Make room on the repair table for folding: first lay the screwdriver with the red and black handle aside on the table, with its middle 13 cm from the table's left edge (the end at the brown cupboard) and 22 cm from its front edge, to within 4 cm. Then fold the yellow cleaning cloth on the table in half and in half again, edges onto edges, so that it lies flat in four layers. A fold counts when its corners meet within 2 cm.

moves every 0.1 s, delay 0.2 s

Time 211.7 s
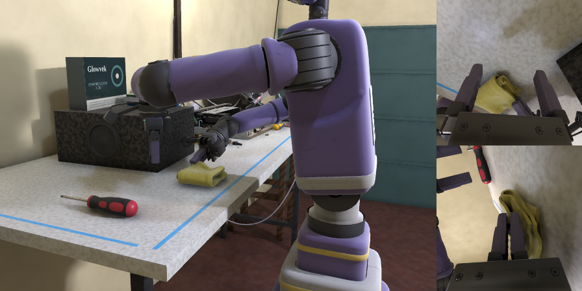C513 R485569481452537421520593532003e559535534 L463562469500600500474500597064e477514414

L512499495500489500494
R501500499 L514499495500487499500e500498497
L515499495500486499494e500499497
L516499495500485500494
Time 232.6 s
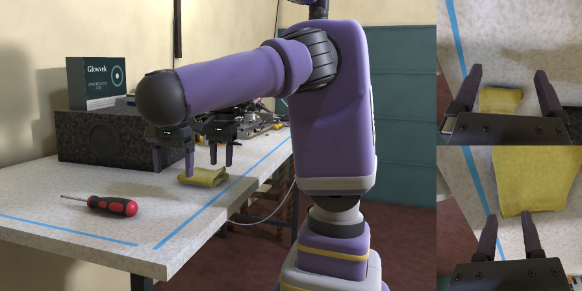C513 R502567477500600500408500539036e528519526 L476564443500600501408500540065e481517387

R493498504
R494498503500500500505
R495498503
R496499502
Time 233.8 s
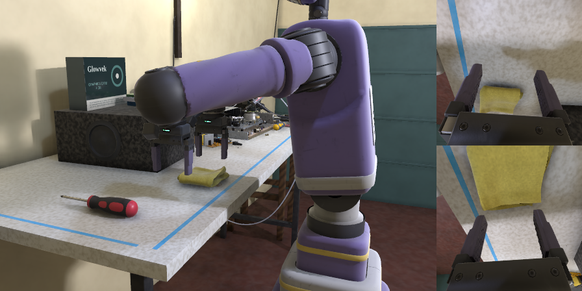C513 R497563482500600500408501539058e529516527 L476561442500600501408500539065e482516386

R506484517500500501504 L494482487
R507485519 L492481484
R508486522 L490481480
R509488525 L488483479
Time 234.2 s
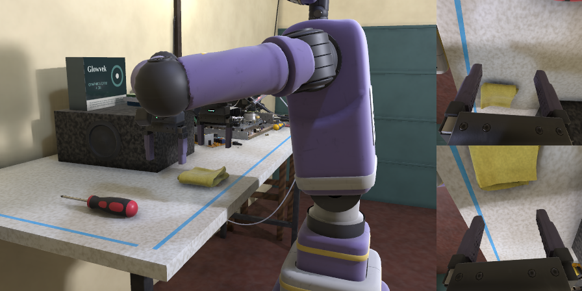C513 R499557489499600500408500539065e534512532 L472553436499600501408499539065e483512381

R509490526 L488485479
R509492525 L488486479499500500500
R508493523 L490489479
R507496520 L491492481
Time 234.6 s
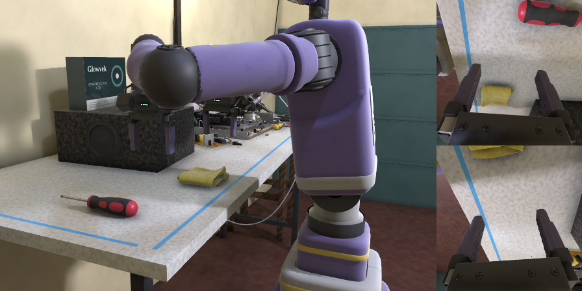C513 R502552500499600499408500539065e544510538 L467546427500600501408499539068e487508375

R506498517501500500503 L492494484
R505499514 L494496487
R504499511 L496498490
R503499506 L498499495
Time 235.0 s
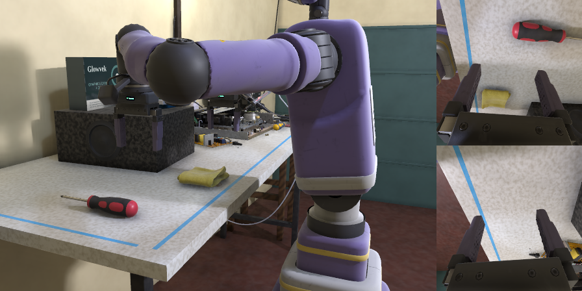C513 R505551508500600500408500539068e550509540 L463544419500600501408500539068e489507371

hold
L501499500
hold
hold
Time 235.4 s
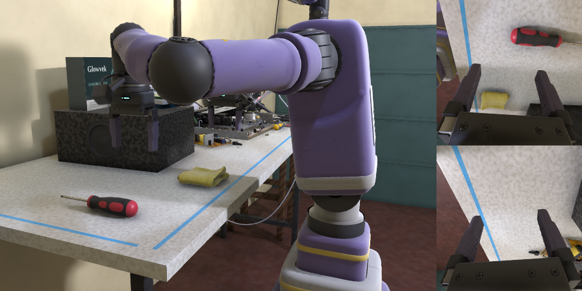C513 R505551510500600500408500539068e552509541 L462544418500600500408500539068e490507370

hold
hold
hold
hold
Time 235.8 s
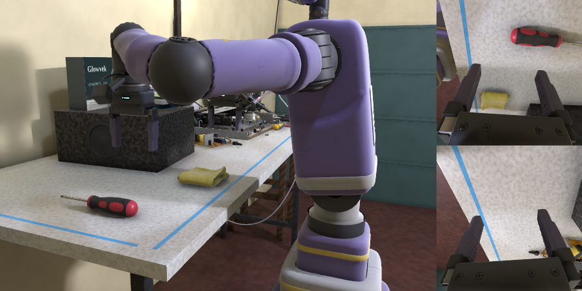C513 R505551510500600500408500539068e552509541 L462544418500600500408499539068e490507370

hold
hold
hold
hold
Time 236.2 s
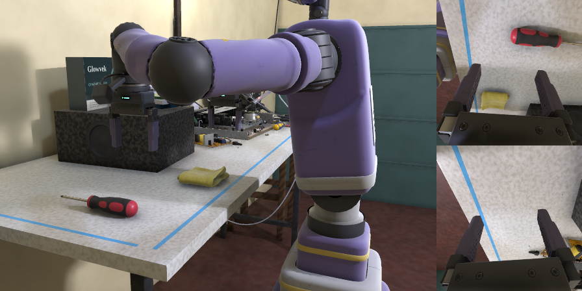C513 R505551510500600500408500539068e551509541 L462544418500600500408499539068e490507370

done
